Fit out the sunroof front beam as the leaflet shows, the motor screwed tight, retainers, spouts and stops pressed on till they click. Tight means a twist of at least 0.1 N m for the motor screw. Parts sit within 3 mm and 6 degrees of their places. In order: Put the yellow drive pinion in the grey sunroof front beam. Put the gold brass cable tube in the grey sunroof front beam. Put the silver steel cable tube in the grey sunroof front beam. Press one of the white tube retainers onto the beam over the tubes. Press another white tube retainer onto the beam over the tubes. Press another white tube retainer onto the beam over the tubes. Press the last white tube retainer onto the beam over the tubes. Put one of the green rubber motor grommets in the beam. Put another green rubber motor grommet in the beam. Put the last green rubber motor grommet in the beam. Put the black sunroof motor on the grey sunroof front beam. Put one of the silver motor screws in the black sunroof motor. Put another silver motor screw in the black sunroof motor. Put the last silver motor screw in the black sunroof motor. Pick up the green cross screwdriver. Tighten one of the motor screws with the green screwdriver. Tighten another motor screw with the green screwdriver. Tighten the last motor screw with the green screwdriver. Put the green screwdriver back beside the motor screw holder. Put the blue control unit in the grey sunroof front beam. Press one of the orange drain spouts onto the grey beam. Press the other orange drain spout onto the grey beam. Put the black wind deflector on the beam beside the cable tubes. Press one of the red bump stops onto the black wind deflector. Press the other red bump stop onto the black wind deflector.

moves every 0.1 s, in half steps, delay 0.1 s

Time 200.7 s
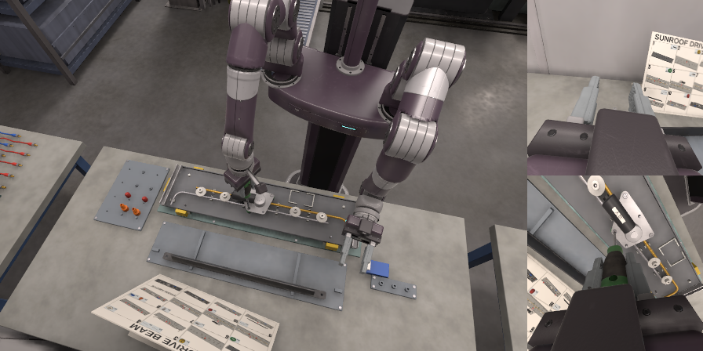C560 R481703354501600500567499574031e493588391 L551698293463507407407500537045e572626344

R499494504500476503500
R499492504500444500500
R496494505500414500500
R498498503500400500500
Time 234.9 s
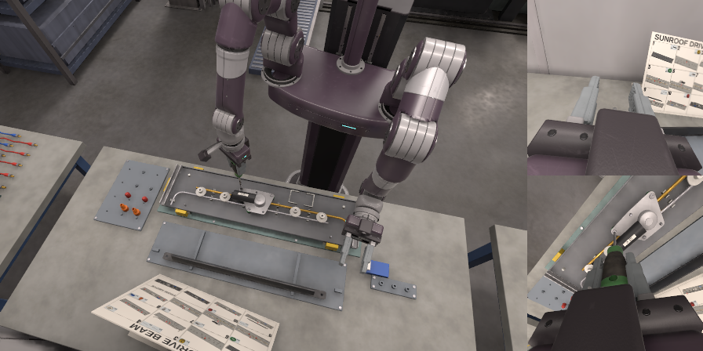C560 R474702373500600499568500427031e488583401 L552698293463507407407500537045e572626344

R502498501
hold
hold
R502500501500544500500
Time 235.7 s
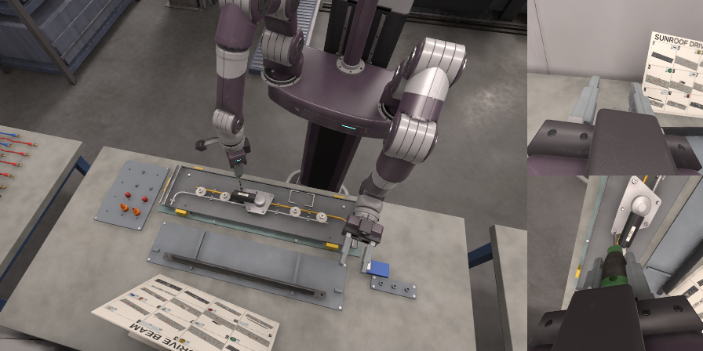C560 R474702373500600500522500402031e489583401 L552698293463507407407500537045e572626344

R499504502499604502500
R500502503499604502500
R500502503499602502500
R499502502500604500500
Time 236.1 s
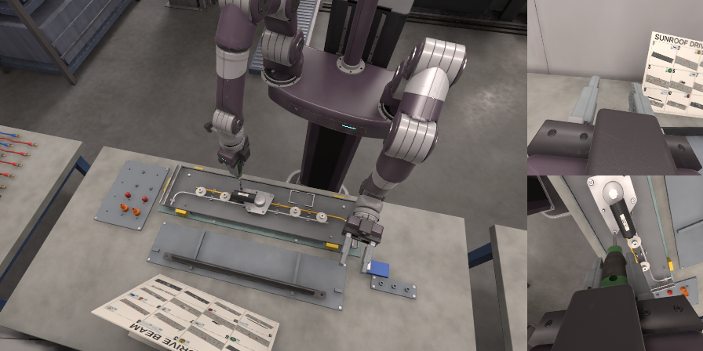C560 R474702373500600500445500416031e488583401 L552698293463507407407500537045e572626344

R499502502500606500500
R500502503499606502500
R500502503499604502500
R500502503499602502500
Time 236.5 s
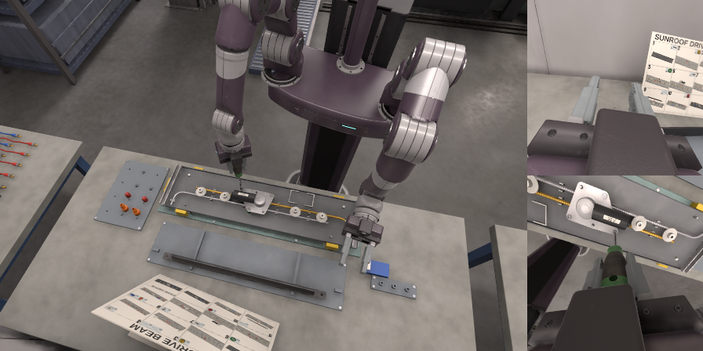C560 R474702373500600500402500482031e488583401 L551698293463507407407500537045e572626344

R500502503500604500500
R499502502500604500500
R500502503500604500500
R500502503500604503500
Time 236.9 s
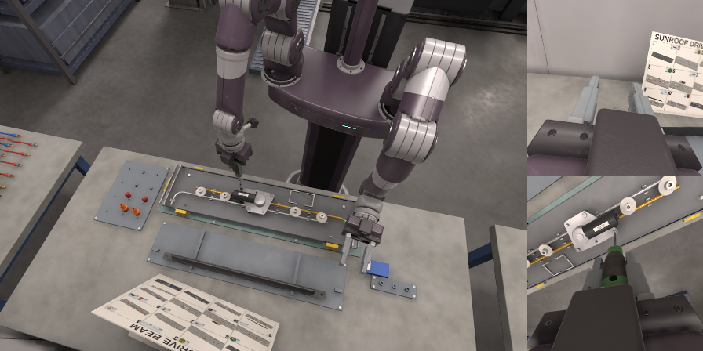C560 R474702373500600500418500557031e488583401 L552698293463507407407500537045e572626344

R500502503500604503500
R500502503500604500500
R500502503500604500500
R500502503500604500500
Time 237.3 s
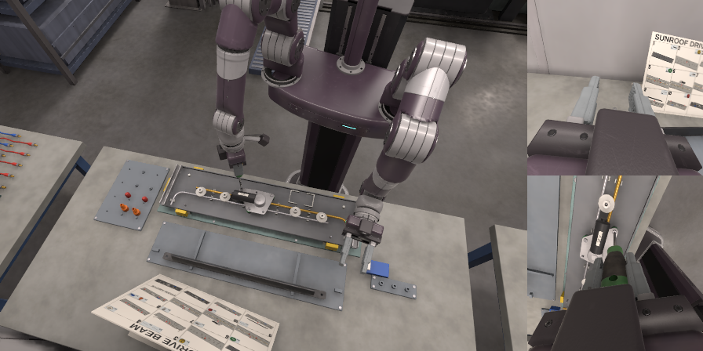C560 R474702373500600500484500599031e488583401 L552698293463507407407500537045e572626344

R500502503500604500500
R502502501502604501500
R502500501502596501500
R502498504
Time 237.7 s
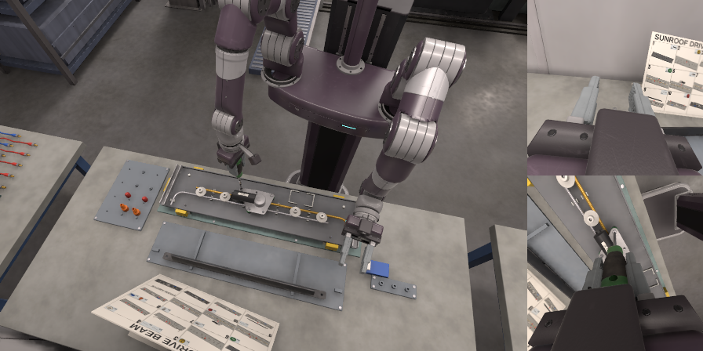C560 R474702372500600501560499580031e488583400 L551698293463507407407500537045e572626344

R501494506500494500500
R499492504500446500500
R500494503500414500500
R502498501500402500500
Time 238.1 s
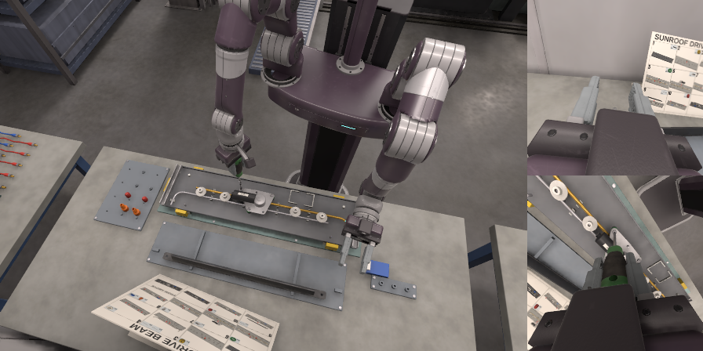C560 R474702373500600501562499578031e489583401 L551698293463507407407500537045e572626344

R502498501500400500500
R499498502500398500500
R499498502500400500500
R500498503501400498500
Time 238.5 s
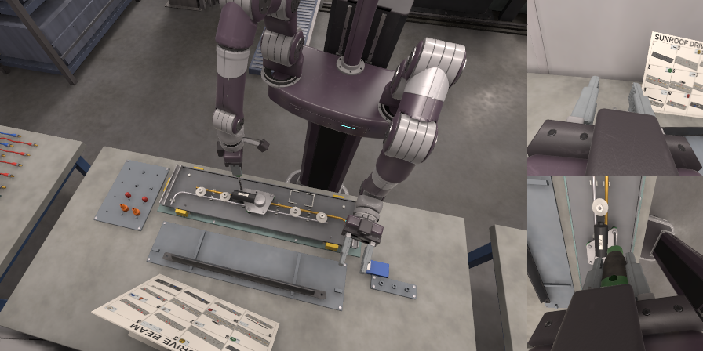C560 R474702373500600500490500599031e489582401 L551698293463507407407500537045e572626344

R502498501500398500500
R500498500500400500500
R502498501500398500500
R502498501500400500500
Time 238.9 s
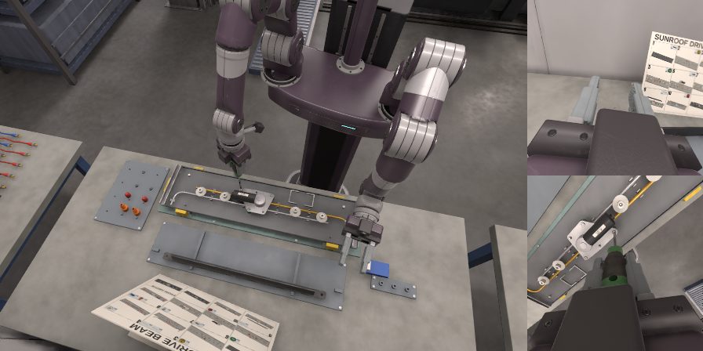C560 R474702373499600500423499564031e489582401 L551698293463507407407500537045e572626344

R500498503500400500500
R500498503501398498500
R502498501501398498500
R502498501500398500500
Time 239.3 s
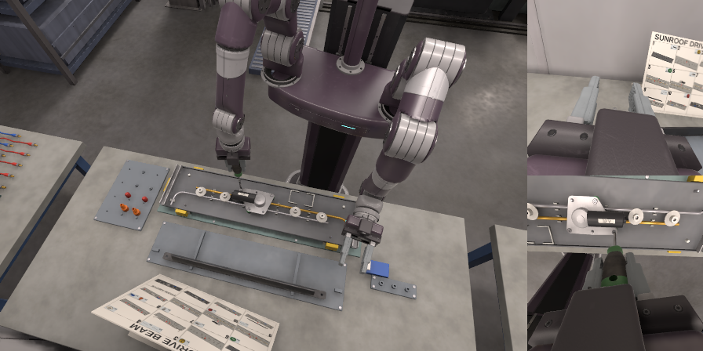C560 R474702373500600500400500490031e489582401 L551698293463507407407500537045e572626344

R502498501500398500500
R500498503500400500500
R500500503498398499500
R502500501498398499500
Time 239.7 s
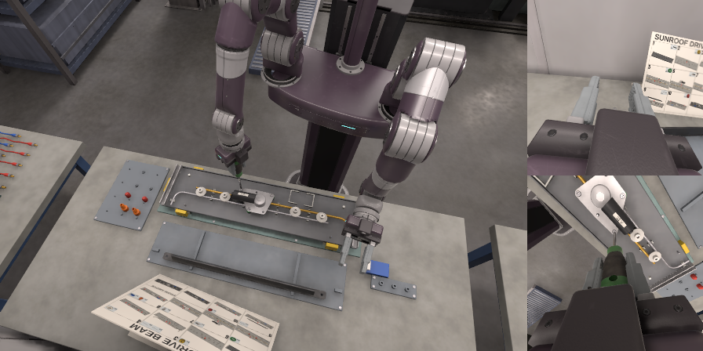C560 R474702372500600500436500423031e489582401 L551698293463507407407500537045e572626344

R503498502500400500500
R503496502500398500500
R500498503500398500500
R500498503498400499500
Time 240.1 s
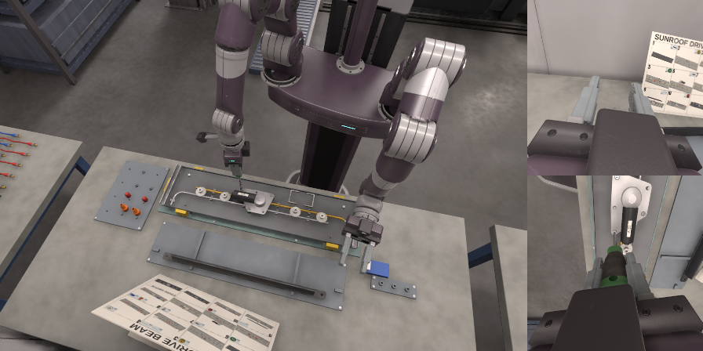C560 R474702372500600500510500400031e489582401 L551698293463507407407500537045e572626344

R500498503498406499500
R500502503500442500500
R502506501500488500500
R502504501500540500500
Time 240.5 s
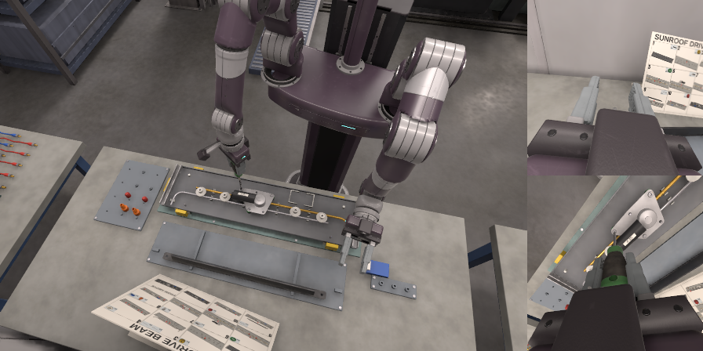C560 R474702373500600500567500426031e488582400 L551698293463507407407500537045e572626344

R502502501500582500500
R502502501500602500500
R500502503499606502500
R500502503499606502500
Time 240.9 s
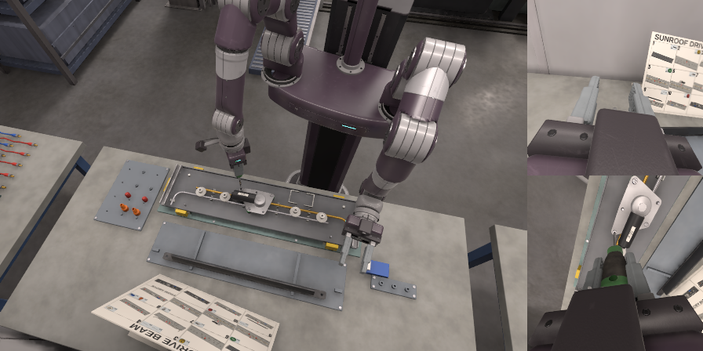C560 R474702372500600500522500402031e488583400 L552698293463507407407500537045e572626344

R499502502500606500500
R499502502500606500500
R499502502499604502500
R500502503499604502500
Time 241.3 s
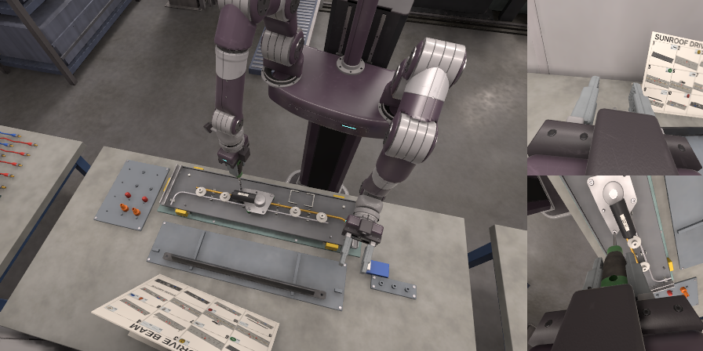C560 R474702373500600500445500416031e488583400 L552698293463507407407500537045e572626344

R499502502499606502500
R499502502499608502500
R499502502499606502500
R500502503499604502500
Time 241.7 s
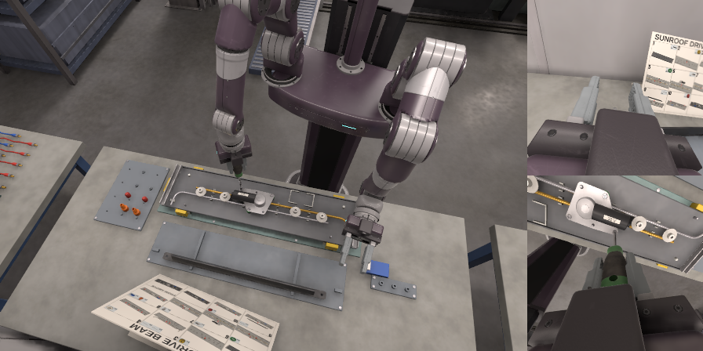C560 R474702373500600500402500482031e488583400 L552698293463507407407500537045e572626344

R500502503499606502500
R500502503499604502500
R500502503500606500500
R500502503500606500500
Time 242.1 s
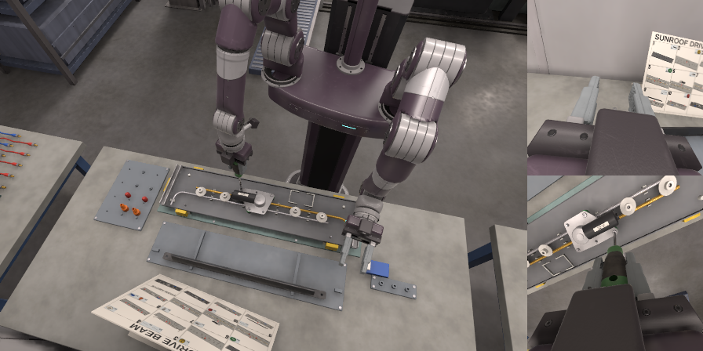C560 R474703373500600500418500557031e488583400 L552698293463507407407500537045e572626344

R500502503500606500500
R500502503500606500500
R500502503502604501500
R500502503502606501500
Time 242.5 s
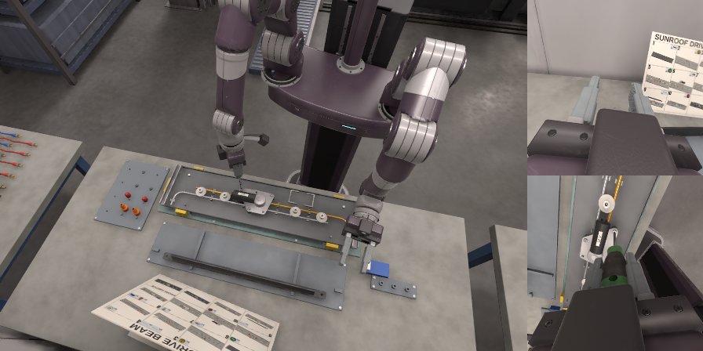C560 R474703373500600500484500599031e488583400 L552698293463507407407500537045e572626344

R500502503500606500500
R500502503500606500500
R502502501500600500500
R502502501500562500500
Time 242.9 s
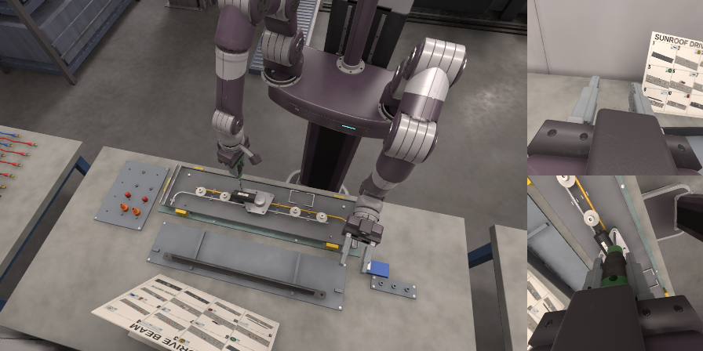C560 R474703373500600500559499580031e488583400 L551698293463507407407500537045e572626344

hold
R502502501500504500500
hold
R500502503500502500500
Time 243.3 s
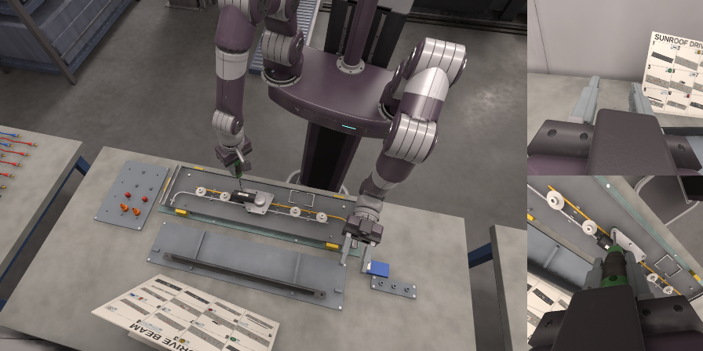C560 R474703372500600500579500562031e488583400 L551698293463507407407500537045e572626344

hold
hold
R502496504500490500500
R501492506500476500500
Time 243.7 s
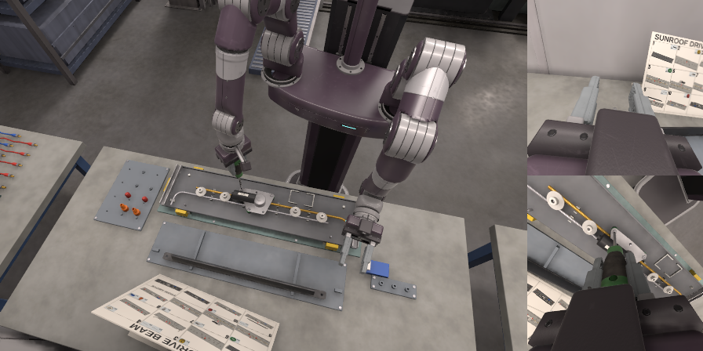C560 R474703372500600500579500561031e488583400 L551698293463507407407500537045e572626344

R499492504500444500500
R498496503500414500500
R498498503500402500500
R499498502500398500500
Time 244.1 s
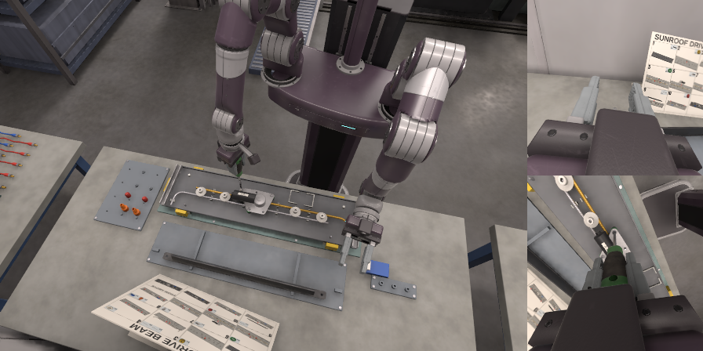C560 R474702373500600500547500588031e488582401 L551698293463507407407500537045e572626344

R500498500500400500500
R500498500501398498500
R500498500501400498500
R500498500500400500500
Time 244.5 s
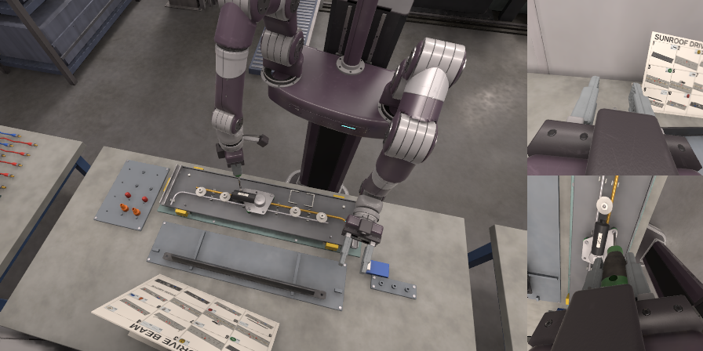C560 R474702373500600501471499596031e488582401 L551698293463507407407500537045e572626344

R500498500500398500500
R502498501500398500500
R503500500500398500500
R503498500500398500500
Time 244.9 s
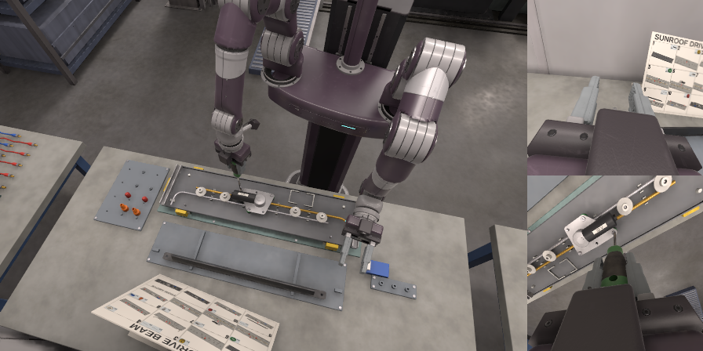C560 R473702372500600500412499547031e488582401 L551698293463507407407500537045e572626344

R502498501498398499500
R502498501498398499500
R503498502500398500500
R503498502500400500500
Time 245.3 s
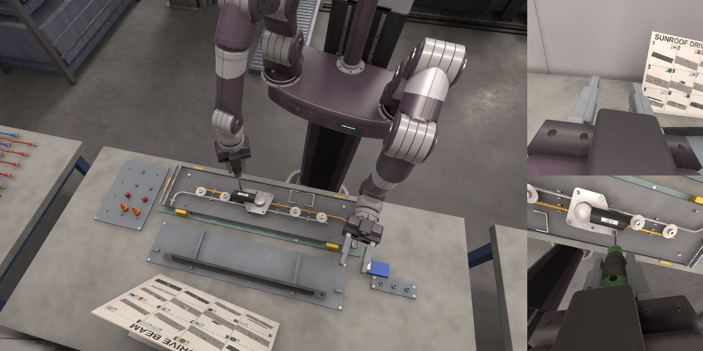C560 R474702372500600499404500471031e488582400 L551698293463507407407500537045e572626344

R503498502500400500500
R503498502500398500500
R503498502500398500500
R503498502500400500500
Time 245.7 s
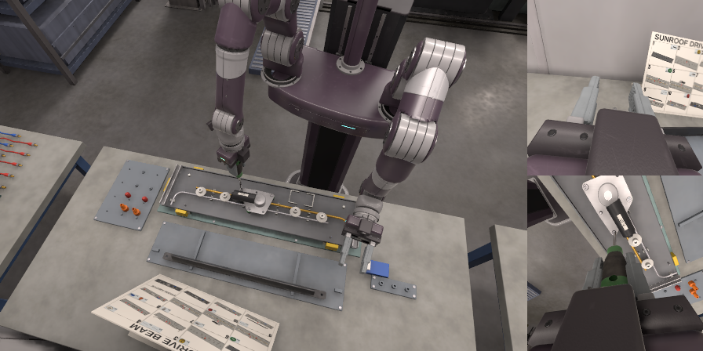C560 R474702372500600500453500412031e488582400 L551698293463507407407500537045e572626344

R502498504500398500500
R502498504498398499500
R502498504498400499500
R502498504500406500500
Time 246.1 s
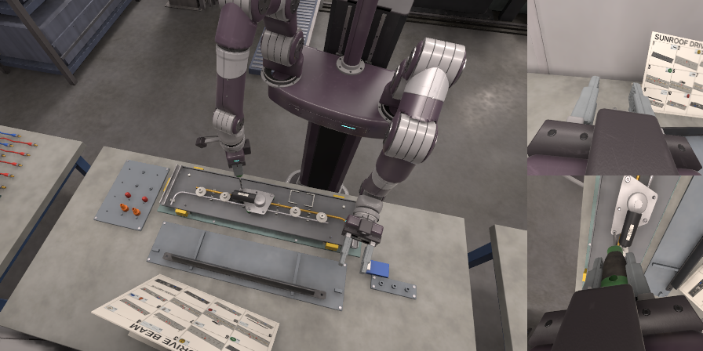C560 R475702372500600500529500404031e489582401 L551698293463507407407500537045e572626344

R500502503500440500500
R500506503500488500500
R502506501500542500500
R500506500500584500500
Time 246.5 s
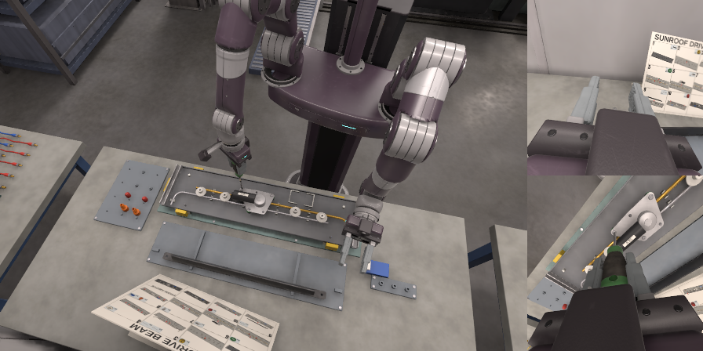C560 R475702373501600500566500425031e488582400 L552698293463507407407500537045e572626344

R498506499500602500500
R499506502499606502500
R499506502499606502500
R499506502499606502500
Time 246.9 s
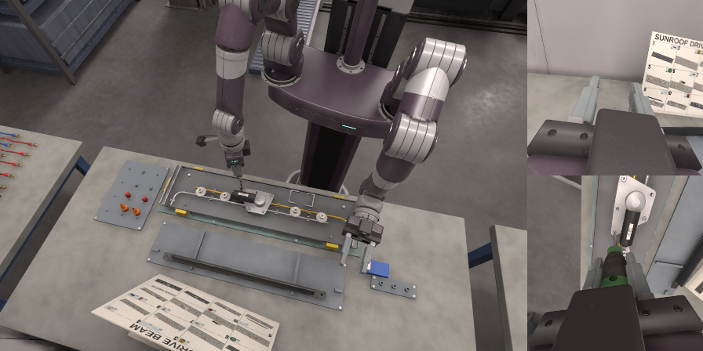C560 R474702372500600500502500400031e488582400 L552698293463507407407500537045e572626344

R499506502499606502500
R498506503499608502500
R498506503500608500500
R498506503500606500500
